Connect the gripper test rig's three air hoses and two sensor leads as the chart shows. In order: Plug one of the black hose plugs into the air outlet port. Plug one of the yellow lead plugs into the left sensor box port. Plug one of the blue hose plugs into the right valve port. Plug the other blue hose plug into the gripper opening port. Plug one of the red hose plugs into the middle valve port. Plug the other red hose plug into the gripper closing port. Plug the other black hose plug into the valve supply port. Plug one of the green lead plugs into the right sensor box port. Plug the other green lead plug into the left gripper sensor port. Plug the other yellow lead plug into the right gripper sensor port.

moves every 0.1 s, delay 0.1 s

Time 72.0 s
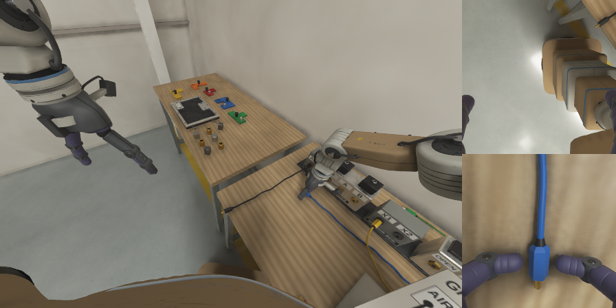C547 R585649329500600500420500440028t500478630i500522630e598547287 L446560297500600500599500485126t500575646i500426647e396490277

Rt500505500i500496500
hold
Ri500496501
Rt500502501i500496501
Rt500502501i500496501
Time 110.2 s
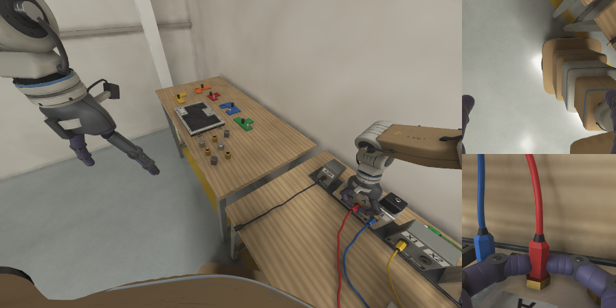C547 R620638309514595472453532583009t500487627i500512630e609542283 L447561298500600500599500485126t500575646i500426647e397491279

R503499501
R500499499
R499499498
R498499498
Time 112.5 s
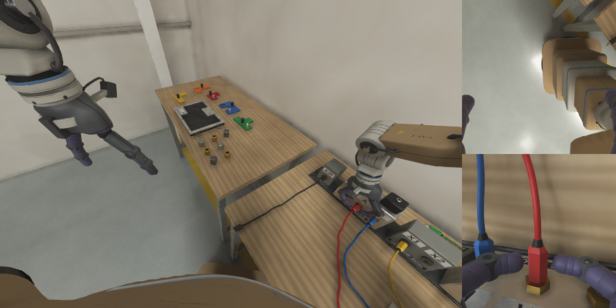C547 R618637307514595472454531583027t500477629i500521630e610539282 L446560297500600500599500485126t500575646i500426647e395491277

Rt500501500
Rt500501501
R498490499
R495478501
R490466500502504501500
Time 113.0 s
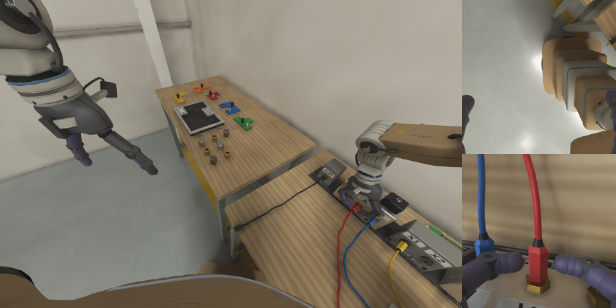C547 R618636307515595472454531583026t500478630i500521630e610538282 L446560297500600500599500485126t500575646i500426647e395491277

R485457498505508502500t500498500i500502500
R476457491507511503500e522468481
R467463482509513504500e524469476
R460472474509515504500e523477475
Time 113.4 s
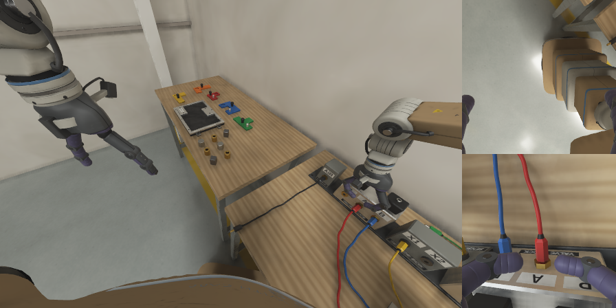C547 R611620307510597478462524589028t500477630i500522630e617526276 L446560297500600500599500485126t500575646i500426647e395491277

R456479469509515504500e519486478
R456483468509514503500
R459485470508513502500
R466487475507512502500
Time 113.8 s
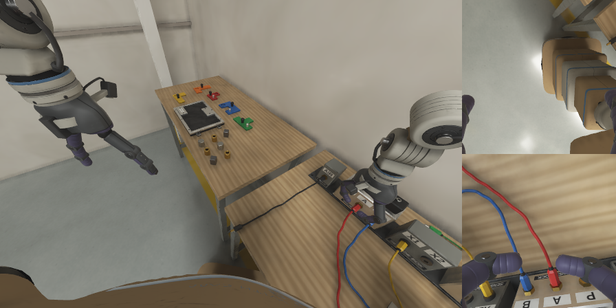C547 R596611297503599490478510597029t500477630i500523630e626519267 L446560297500600500599500485126t500575646i500426647e395491278

R473490480505509502500
R483494487503505502500
R493497494500502501500
hold
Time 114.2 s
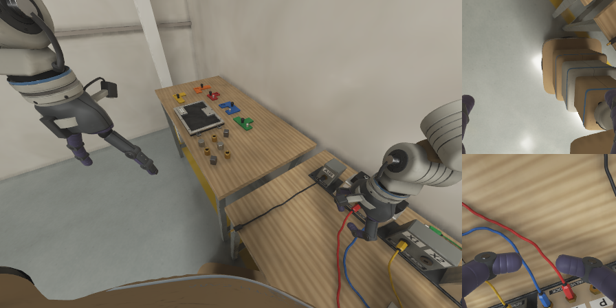C547 R582607288500600500493500600029t500477630i500523630e626517266 L446560297500600500599500485126t500575646i500426647e396491278

hold
R500499498500500500500
hold
R500499499 B499501497
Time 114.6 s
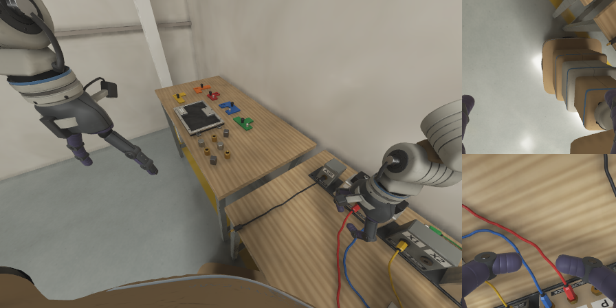C547 R582607287500600500494500600029t500477630i500523630e626517266 L446560297500600500599500485126t500575646i500426647e396491278

B497502489
B494503478
B490505467
B487506457
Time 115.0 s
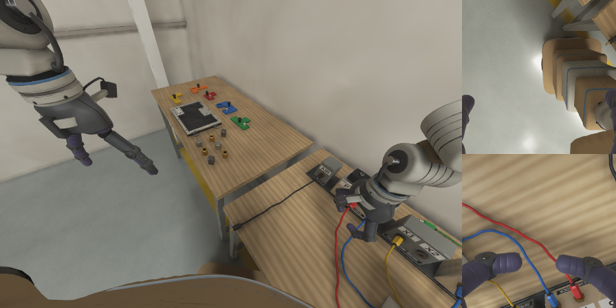C547 R582607287500600500494500600029t500477630i500523630e626517265 L446560297500600500599500485126t500575646i500426647e396491277

B485508447
B482509439
B480511431
B479512425
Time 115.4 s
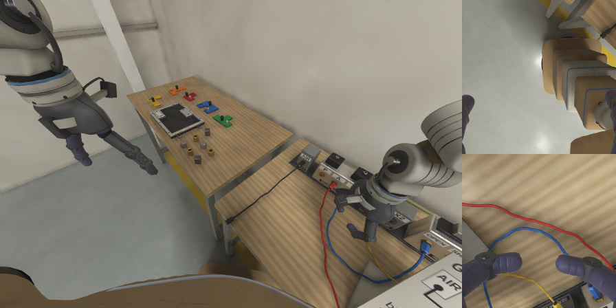C547 R582607287500600500494500600029t500477630i500523630e626517266 L446560297500600500599500485126t500575646i500426647e395491277

B478512424
B476512419
B476513418
B477513419
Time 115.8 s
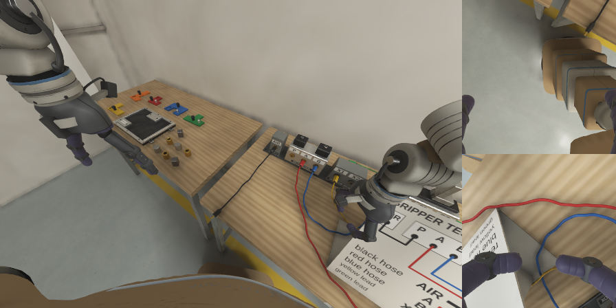C547 R582607287500600500494500600029t500477630i500523630e626517266 L446560297500600500599500485126t500575646i500426647e396491277

B478512422
B478511425
B480510432
B482510439
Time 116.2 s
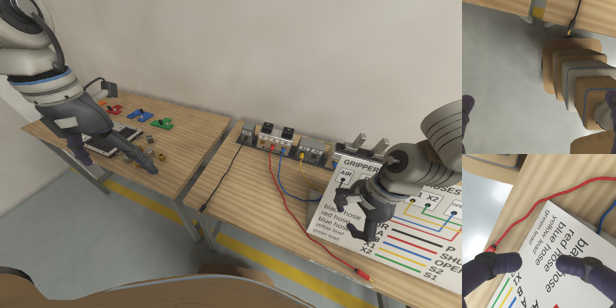C547 R582607288500600500494500600029t500477630i500523630e626517266 L446560297500600500599500485126t500575646i500426647e396491278

B485508447
B487507454
B490505466
B492504476
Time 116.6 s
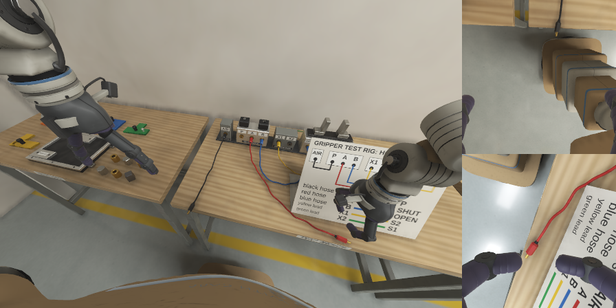C547 R582607288500600500494500600029t500477630i500523630e626517266 L446560297500600500599500485126t500575646i500426647e396491278

B496502488
hold
hold
hold
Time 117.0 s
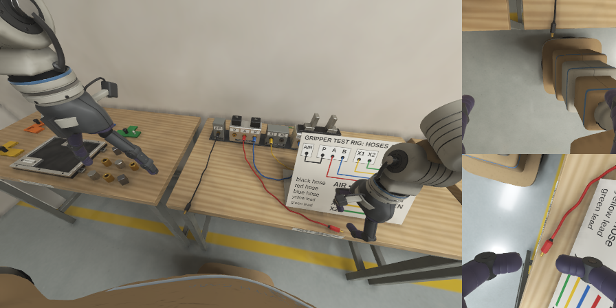C547 R582607288500600500494500600029t500477630i500523630e626517266 L446560297500600500599500485126t500575646i500426647e396491278

hold
hold
R507506500500504500500
R515515503500509500500
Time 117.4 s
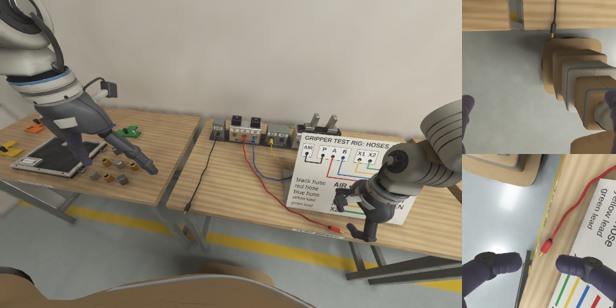C547 R582607288500600500493500600029t500477630i500523630e626517266 L446560297500600500599500485126t500575646i500426647e396491278

R524523506500513500500
R529529508501516500500
R529535507501518500500
R525539506501518500500
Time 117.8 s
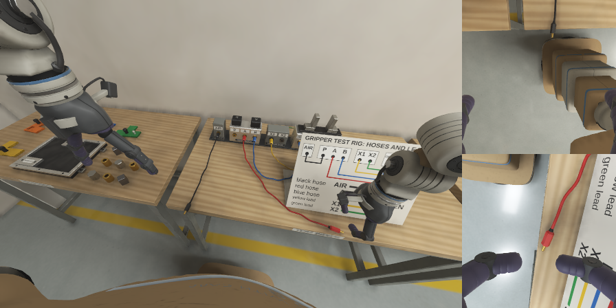C547 R591616290500600499512501599029t500477630i500523630e631524263 L446560297500600500599500485126t500575646i500426647e396491278

R518542504501518500500
R509539501501515499500
R502532500501509499500
R499524500
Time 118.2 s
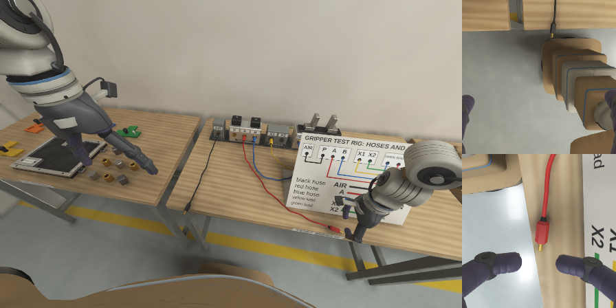C547 R599634292500600499536501593030t500477630i500523630e632535263 L446560297500600500599500485126t500575646i500426647e395491278

R499512499
hold
R500499499
hold
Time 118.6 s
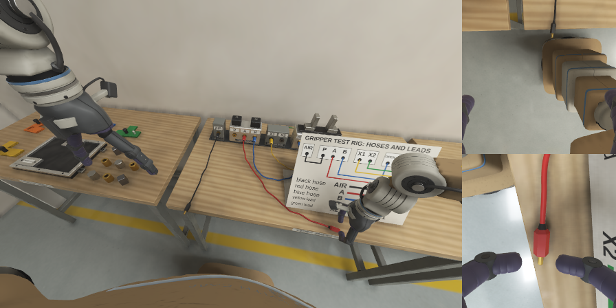C547 R599641293500600499538500592030t500477630i500523630e632540264 L446560297500600500599500485126t500575646i500426647e395491278

R499500499
R499506500
R499512502
R499515502
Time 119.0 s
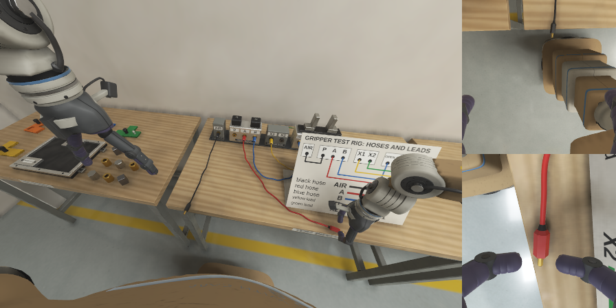C547 R599642293500600500539500592030t500477630i500523630e632541264 L446560297500600500599500485126t500575646i500426647e395491278

R500515500
R500511499
R500507499
R499504499
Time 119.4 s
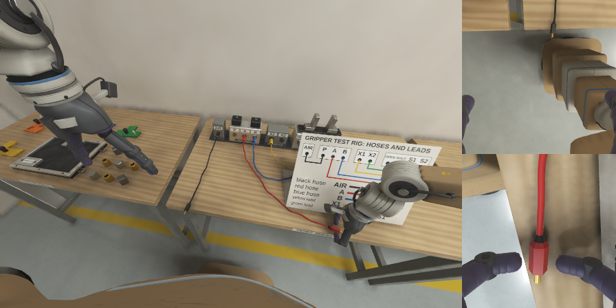C547 R599649293500600499538500592030t500477630i500523630e630545265 L446560297500600500599500485126t500575646i500426647e395491278

R499502499e501506498
Re501505498
R500500499i500500501
hold
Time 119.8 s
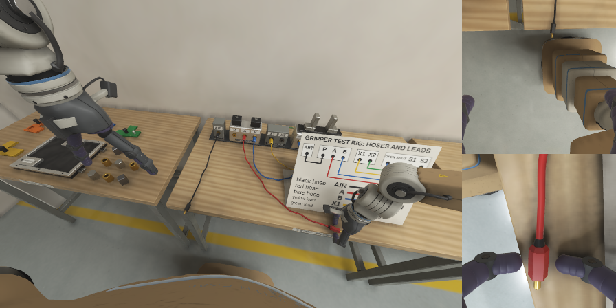C547 R599650294500600500539500592029t500477630i500523630e630547265 L446560297500600500599500485126t500575646i500426647e396491278

Rt500505501i500496501
hold
Rt500504500i500496500
Rt500503500i500495500
